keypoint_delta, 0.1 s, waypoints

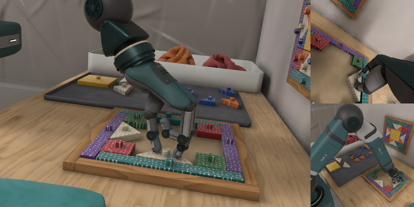R 39 208 467, 2 100 0, 88 -2 -48, 11, tips 15 28 124, 16 65 126, 6 43 74. Base. Camera 1033, 3 28 96, 100 -9 0

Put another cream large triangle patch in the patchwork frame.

R500501500507501496493501504t500504500i500492500m500500500 B500500500
